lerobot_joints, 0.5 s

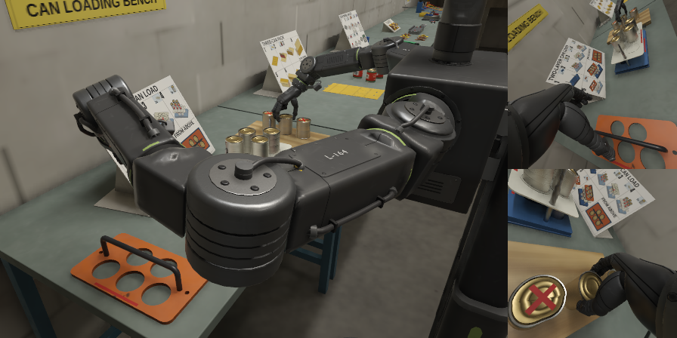R joints 86 62 -107 55 137 -54 -70, 572 -460 85, 0 0 -100, 71 70 0, 47, tips 13 10 104, 20 70 105, 5 70 105, -9 34 53, -18 33 48. L joints 105 76 -99 101 110 -61 -26, 502 324 242, 0 0 -100, -67 74 0, 81, tips 13 10 103, 18 -89 104, 3 -90 105, -11 -90 102, -24 -88 86. Torso joints 757. Base. Camera 24 726 587, 44 -76 -49, -87 -50 -1
{"right_j1.pos": 86.0, "right_j2.pos": 62.1, "right_j3.pos": -106.9, "right_j4.pos": 55.3, "right_j5.pos": 136.8, "right_j6.pos": -53.7, "right_j7.pos": -70.2, "right_grip.pos": 58, "right_thumb_x.pos": 13.1, "right_thumb_y.pos": 10.4, "right_thumb_z.pos": 104.3, "right_index_x.pos": 19.9, "right_index_y.pos": 69.8, "right_index_z.pos": 105.2, "right_middle_x.pos": 5.4, "right_middle_y.pos": 70.3, "right_middle_z.pos": 105.1, "right_ring_x.pos": -8.6, "right_ring_y.pos": 33.7, "right_ring_z.pos": 53.2, "right_little_x.pos": -18.1, "right_little_y.pos": 33.2, "right_little_z.pos": 48.4, "left_j1.pos": 105.4, "left_j2.pos": 76.2, "left_j3.pos": -98.8, "left_j4.pos": 101.4, "left_j5.pos": 110.3, "left_j6.pos": -61.4, "left_j7.pos": -26.3, "left_grip.pos": 100, "left_thumb_x.pos": 12.6, "left_thumb_y.pos": 10.3, "left_thumb_z.pos": 103.3, "left_index_x.pos": 17.7, "left_index_y.pos": -89.0, "left_index_z.pos": 104.3, "left_middle_x.pos": 3.3, "left_middle_y.pos": -89.5, "left_middle_z.pos": 105.3, "left_ring_x.pos": -10.5, "left_ring_y.pos": -90.1, "left_ring_z.pos": 102.1, "left_little_x.pos": -23.7, "left_little_y.pos": -87.9, "left_little_z.pos": 85.8, "t1.pos": 757.2, "forward.pos": 0.0, "left.pos": 0.0, "turn_left.pos": 0.0}

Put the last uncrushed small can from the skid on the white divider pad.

{"right_j1.pos": 96.0, "right_j2.pos": 63.8, "right_j3.pos": -110.0, "right_j4.pos": 68.1, "right_j5.pos": 127.6, "right_j6.pos": -51.4, "right_j7.pos": -53.6, "right_grip.pos": 40, "right_thumb_x.pos": 15.6, "right_thumb_y.pos": 42.8, "right_thumb_z.pos": 95.5, "right_index_x.pos": 18.7, "right_index_y.pos": 51.4, "right_index_z.pos": 102.3, "right_middle_x.pos": 4.4, "right_middle_y.pos": 50.8, "right_middle_z.pos": 100.2, "right_ring_x.pos": -8.6, "right_ring_y.pos": 33.7, "right_ring_z.pos": 50.5, "right_little_x.pos": -17.7, "right_little_y.pos": 33.3, "right_little_z.pos": 45.3, "left_j1.pos": 104.9, "left_j2.pos": 76.3, "left_j3.pos": -98.2, "left_j4.pos": 101.4, "left_j5.pos": 110.2, "left_j6.pos": -61.5, "left_j7.pos": -26.3, "left_grip.pos": 100, "left_thumb_x.pos": 12.6, "left_thumb_y.pos": 10.3, "left_thumb_z.pos": 103.3, "left_index_x.pos": 17.8, "left_index_y.pos": -89.0, "left_index_z.pos": 104.3, "left_middle_x.pos": 3.3, "left_middle_y.pos": -89.5, "left_middle_z.pos": 105.3, "left_ring_x.pos": -10.6, "left_ring_y.pos": -90.1, "left_ring_z.pos": 102.1, "left_little_x.pos": -23.7, "left_little_y.pos": -87.9, "left_little_z.pos": 85.8, "t1.pos": 757.6, "forward.pos": 0.0, "left.pos": 0.1, "turn_left.pos": 0.0}
